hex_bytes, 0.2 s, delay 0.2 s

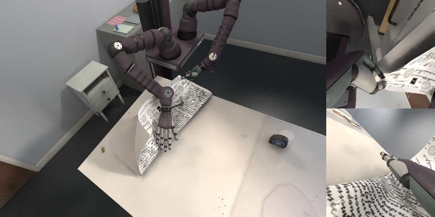R -76 854 404, -3 95 -30, -8 -30 -95, 30, tips 62 118 83, 27 160 110, 4 167 122, -18 160 113, -41 137 96. L 30 818 816, -92 -12 -38, 18 -98 -12, 0, tips 12 -34 140, 16 -42 141, 7 -38 65, -9 -36 58, -23 -35 52. Camera 1754, -11 81 57, 99 13 0

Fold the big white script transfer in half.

806800800800800800BC68008008008008008008008008008008008008008008008038007FD800800800FFF800800800800800800800800800800800800800800800
